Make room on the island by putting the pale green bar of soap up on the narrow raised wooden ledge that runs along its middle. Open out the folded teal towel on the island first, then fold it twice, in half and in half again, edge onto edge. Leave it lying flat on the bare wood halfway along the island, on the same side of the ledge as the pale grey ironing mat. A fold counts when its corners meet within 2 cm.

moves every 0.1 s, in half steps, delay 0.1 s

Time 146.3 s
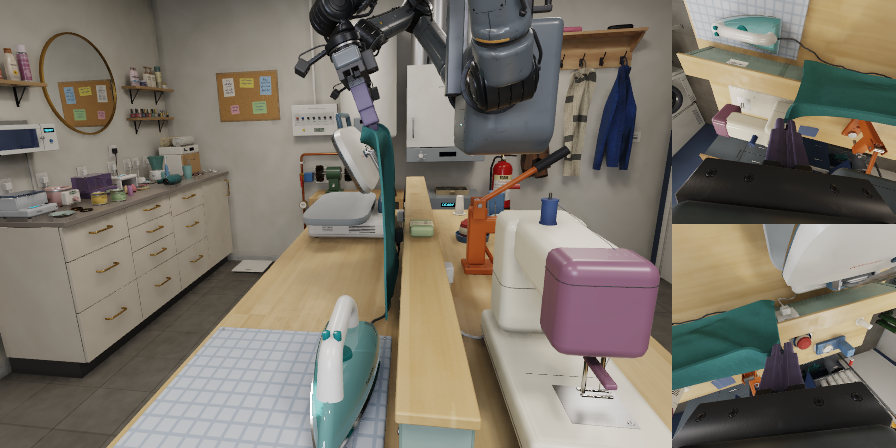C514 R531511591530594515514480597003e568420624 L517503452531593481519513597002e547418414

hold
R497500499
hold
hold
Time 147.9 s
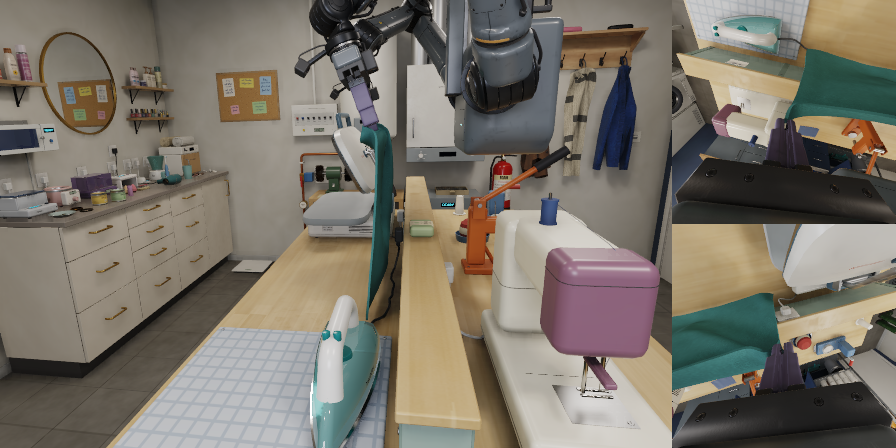C514 R531511591530594515514480597003e567420623 L517503452531593481519513597002e547418414

hold
hold
hold
hold
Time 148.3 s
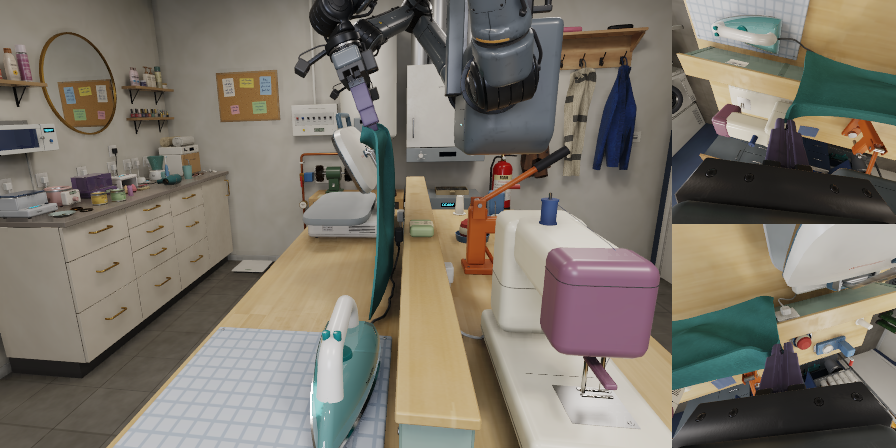C514 R531511591530594515514480597003e567420623 L517503452531593481519513597002e547418414

hold
hold
hold
hold
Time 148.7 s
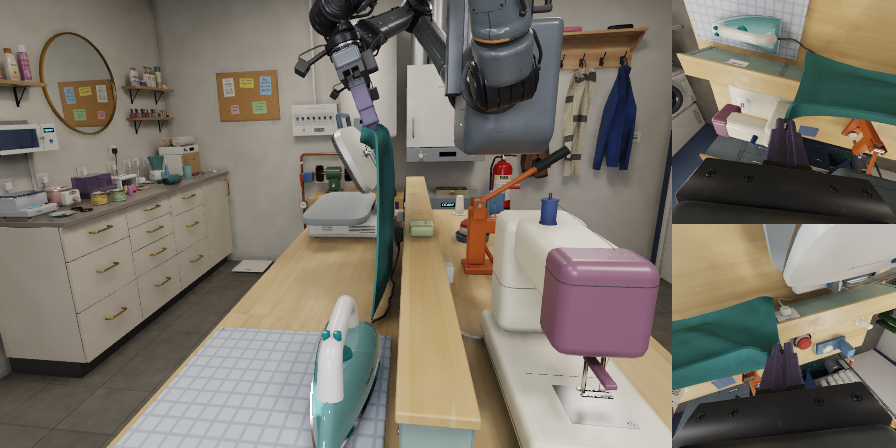C514 R531511591530594515514480597003e567420623 L517503452531593481519513597002e547418414

hold
hold
hold
hold
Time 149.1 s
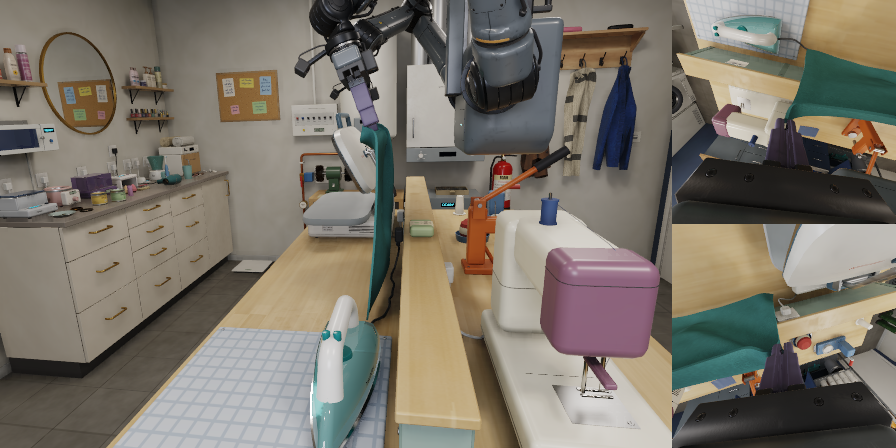C514 R531511591530594515514480597003e567420623 L517503452531593481519513597002e547418414

hold
hold
hold
hold
